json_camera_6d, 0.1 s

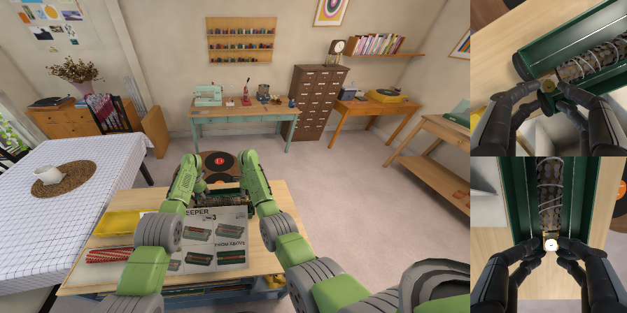R 56 201 847, 0 76 65, -10 -65 75, 26, tips 18 -21 147, 18 21 147, -18 21 147, -18 -21 147. L -188 219 833, 0 76 65, 92 25 -29, 25, tips 18 21 147, 18 -21 147, -18 -21 147, -18 21 147. Base. Camera 1703, 0 -76 -65
{"right": {"position": [0.056, 0.201, 0.847], "rotation": [-0.995, 0.068, -0.076, -0.102, -0.650, 0.753], "gripper": 0.026, "thumb": [0.018, -0.021, 0.147], "index": [0.018, 0.021, 0.147], "middle": [-0.018, 0.021, 0.147], "ring": [-0.018, -0.021, 0.147]}, "left": {"position": [-0.188, 0.219, 0.833], "rotation": [0.383, -0.603, 0.699, 0.924, 0.253, -0.288], "gripper": 0.025, "thumb": [0.018, 0.021, 0.147], "index": [0.018, -0.021, 0.147], "middle": [-0.018, -0.021, 0.147], "ring": [-0.018, 0.021, 0.147]}, "base": [0.000, 0.000, 0.000]}

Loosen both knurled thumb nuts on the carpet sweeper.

{"right": {"position": [0.056, 0.201, 0.847], "rotation": [-0.995, 0.068, -0.076, -0.102, -0.650, 0.753], "gripper": 0.026, "thumb": [0.018, -0.021, 0.147], "index": [0.018, 0.021, 0.147], "middle": [-0.018, 0.021, 0.147], "ring": [-0.018, -0.021, 0.147]}, "left": {"position": [-0.188, 0.219, 0.832], "rotation": [0.383, -0.604, 0.699, 0.924, 0.253, -0.288], "gripper": 0.026, "thumb": [0.018, 0.021, 0.147], "index": [0.018, -0.021, 0.147], "middle": [-0.018, -0.021, 0.147], "ring": [-0.018, 0.021, 0.147]}, "base": [0.000, 0.000, 0.000]}
